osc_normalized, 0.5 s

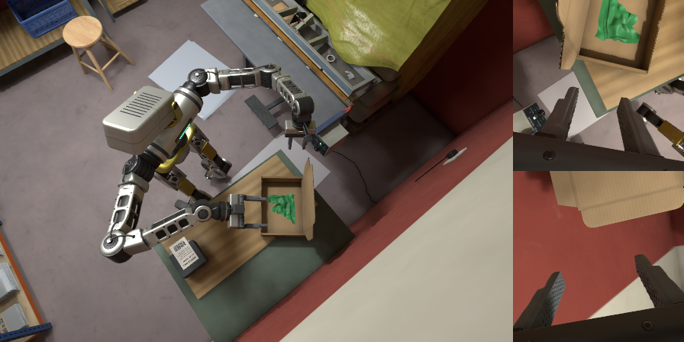R 541 -150 1207, 84 47 -28, -49 87 0, 80. L 530 167 1126, 13 -27 -95, -89 -46 1, 45. Base. Camera 616 -339 2233, -15 29 -95, 88 47 0

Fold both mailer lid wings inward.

[0.000, 0.000, 0.000, 0.000, 0.000, 0.000, -0.46, 0.304, 0.033, -0.068, -0.005, -0.012, 0.001, 0.18, 0.000, 0.000, 0.000]
